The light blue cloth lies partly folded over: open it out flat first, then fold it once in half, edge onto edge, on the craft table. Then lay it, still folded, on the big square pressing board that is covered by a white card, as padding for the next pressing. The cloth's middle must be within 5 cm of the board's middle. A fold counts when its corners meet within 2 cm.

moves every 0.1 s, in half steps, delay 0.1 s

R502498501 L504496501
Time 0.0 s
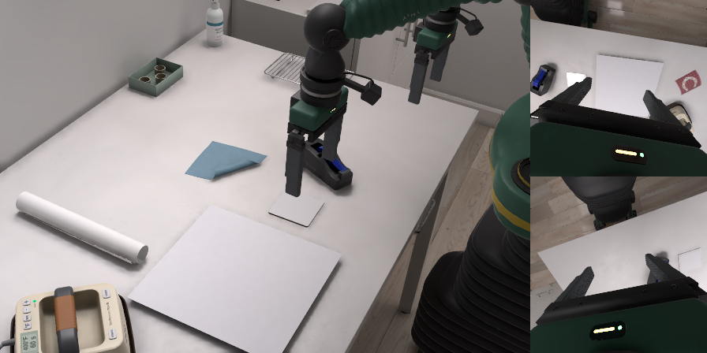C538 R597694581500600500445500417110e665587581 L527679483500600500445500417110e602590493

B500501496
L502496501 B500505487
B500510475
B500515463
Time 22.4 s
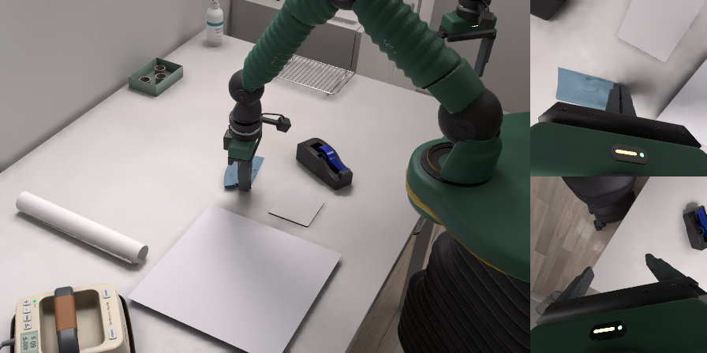C538 R617693596500600500405500468110e670587554 L499746555502600506476507403002e541614534

hold
hold
hold
L501490496511500498500
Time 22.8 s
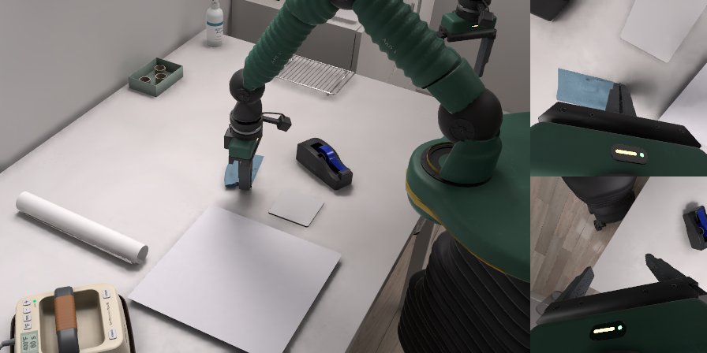C538 R617693596500600500405500468110e670587554 L500746555502600506476506403002e541614534

L503476492523500493500
L502466488530500491500
L501462485530500491500
L500464487530500493500
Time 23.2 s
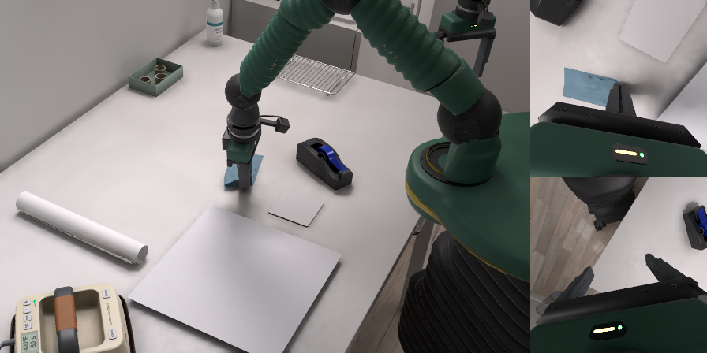C538 R616693596500600500405500468110e670587554 L500741554506597522476523405002e537611518

L503468492527500495500
L501478496516500495500
hold
hold
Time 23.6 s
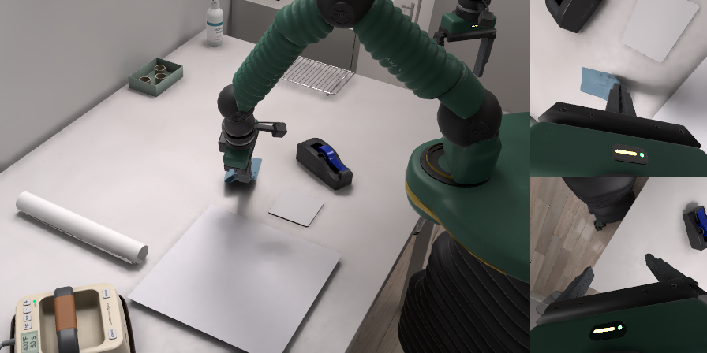C538 R617693596500600500405500468110e670587554 L499736552509593536478537410002e536610509

L504496499502500501500
hold
hold
hold
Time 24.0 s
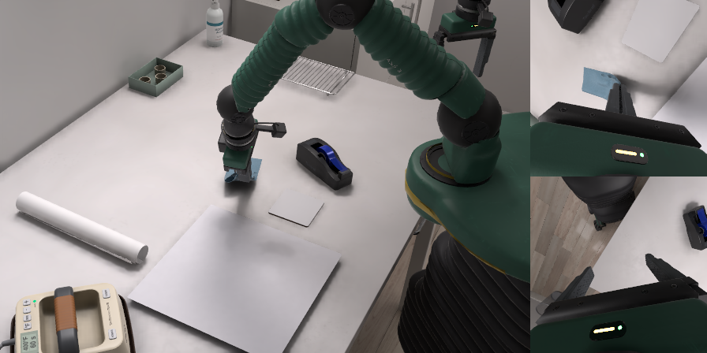C538 R617693596500600500405500468110e670587554 L500736552509593537478538410002e536610508

L502494475504504499500
L503490448510508497500
L502488427514510496500
L502488420515512494500
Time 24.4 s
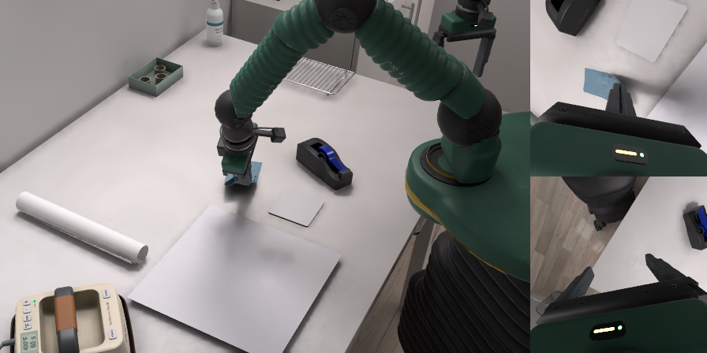C538 R617694597500600500405500468110e670587554 L500735543512590541474543414002e536611499

L501492416515512494500
L501494418515510494500
L501496418515508493500
L499496417515508493500e496538433
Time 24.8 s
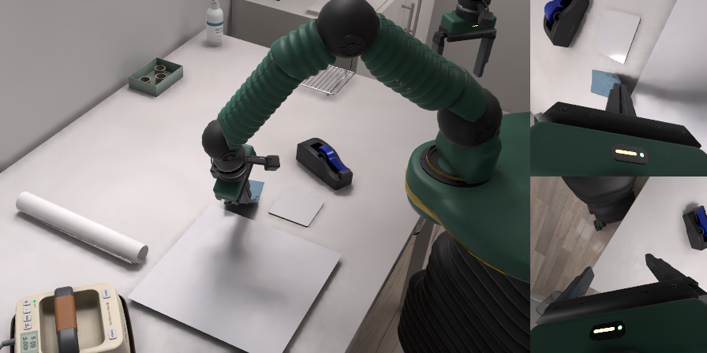C538 R617693596500600500405500468110e670587554 L500734528518585549470552420002e535615485

L500498415517508493500e497542435
L500498415516506495500e496544444
L499498417515504494500e496544450
L499498417513504492500e495550452
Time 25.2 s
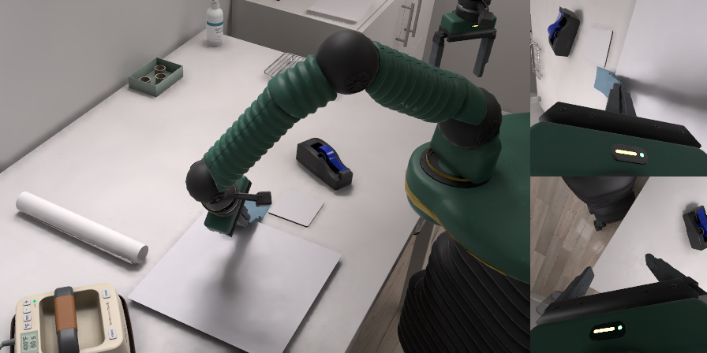C538 R617693596500600500405500468110e670587554 L499734510525578558469563429002e535624473

L499498417513504494500
L499500417512502496500
L500504415508502496500
L500506415
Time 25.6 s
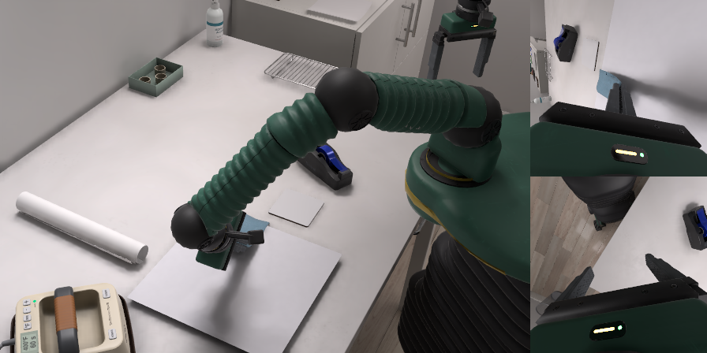C538 R617693596500600500405500468110e670587554 L498735492529571564470570435002e535635464

L499510417
L499514417
L499514430500500500500
L501512443
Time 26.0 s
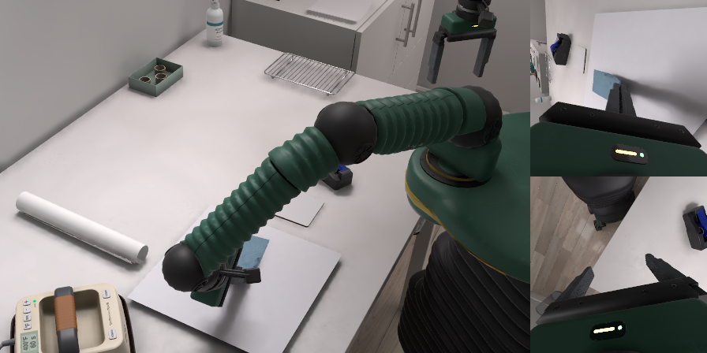C538 R617693596500600500405500468110e670587554 L498738473530571564470571436002e535645458

L502508469
hold
hold
L502496501
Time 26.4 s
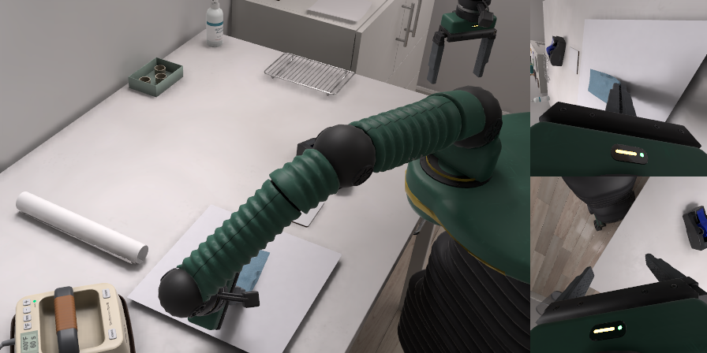C538 R617693596500600500405500468110e670587554 L498739469530571564470571436002e536649457

hold
hold
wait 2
L501496503
hold
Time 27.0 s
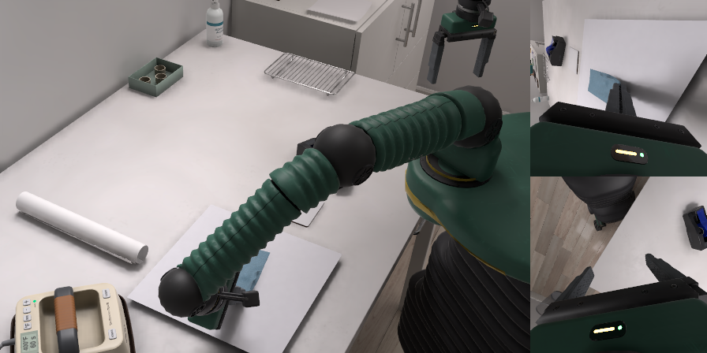C538 R617693596500600500405500468110e670587554 L498739469530571564470571436002e535649457

L501498503
hold
hold
hold
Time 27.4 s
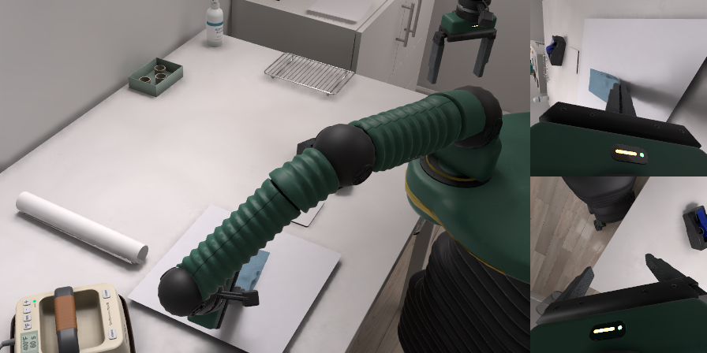C538 R617693596500600500405500468110e670587554 L497739469530571564470571436002e535649457

L502496501500500500515
hold
hold
hold
L498494489497500501505
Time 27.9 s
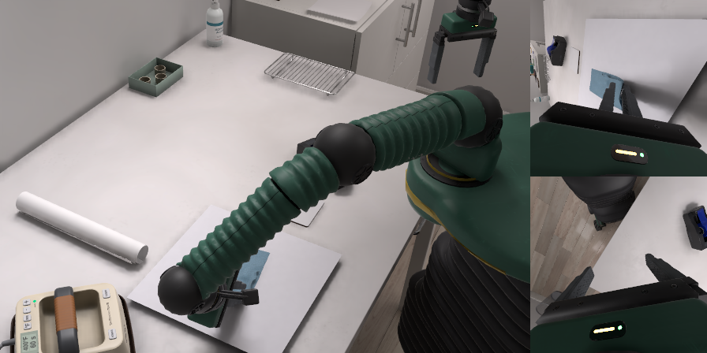C538 R617693596500600500405500468110e670587554 L498739469530571564470571436016e535649457

L491478476490500505500
L488462468482500509505
L487446470477500511500
L493440478472500514505
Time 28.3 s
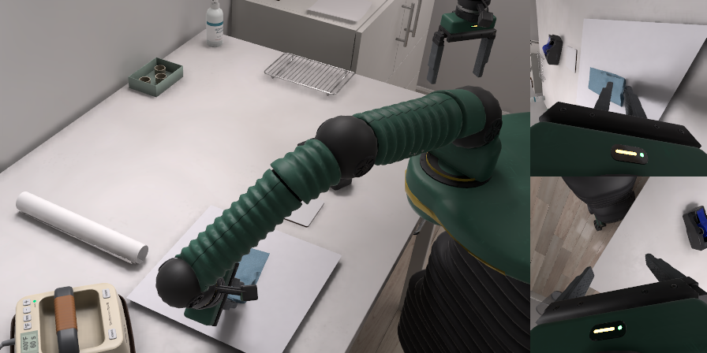C538 R616693596500600500405500468110e670587554 L495734465527577558468564430026e537639459

L498440489467500516500
L501442496467500516503
L503442499468500514500
L503442499468500514504
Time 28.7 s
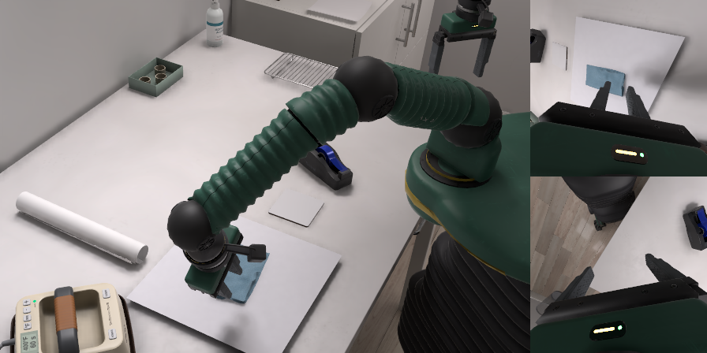C538 R617693596500600500405500468110e670587554 L494720462516592535461539416034e543616468

L503444499469500515500
L502452501475502512500
L502464501480502508500
L501478498488500504500
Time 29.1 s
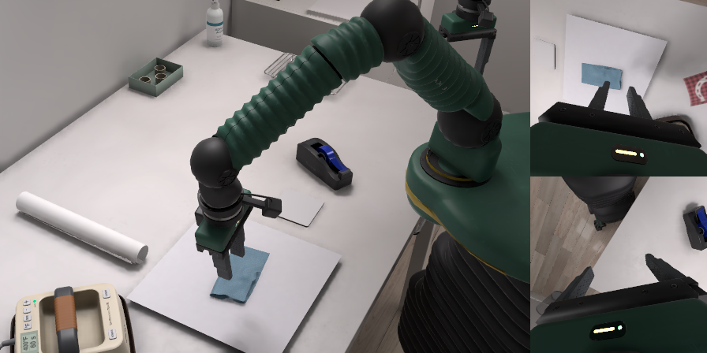C538 R617693596500600500405500468110e670587554 L494712462508598518458520411038e551603478

L500490500495500502500
L503496499
hold
hold
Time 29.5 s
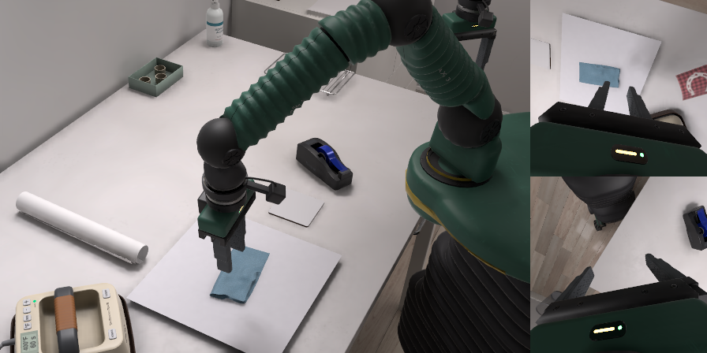C538 R617693596500600500405500468110e670587554 L494710462507599514458516411038e551602479

hold
hold
L503498499
hold
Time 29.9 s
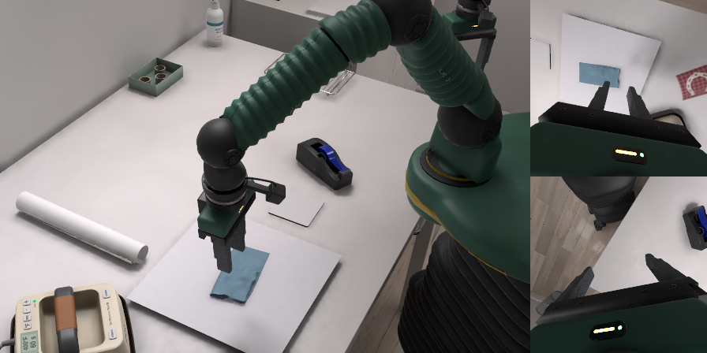C538 R617693596500600500405500468110e670587554 L494710462507599514458516411038e551602479

hold
L503496499
hold
hold
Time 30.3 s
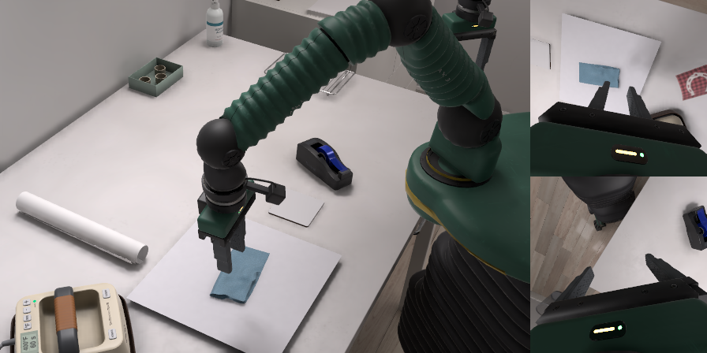C538 R617693596500600500405500468110e670587554 L494710462507599514458516411038e551602479

done
